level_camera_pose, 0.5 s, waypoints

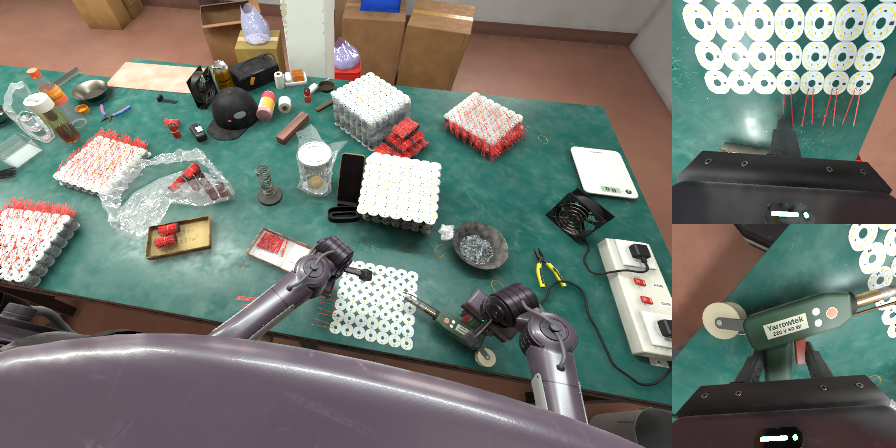R 349 775 192, 6 99 9, -69 -2 73, 54. L -35 789 296, -15 99 5, -30 0 -96, 0. Base. Head 12 58. Camera 1567, 0 85 53, 100 0 0
R587694298506599509431498573054 L491697324485599505470500404000 B500500500 E500500

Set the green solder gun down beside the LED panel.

R588700295500600500436500577045 L491697324485599505470500405000
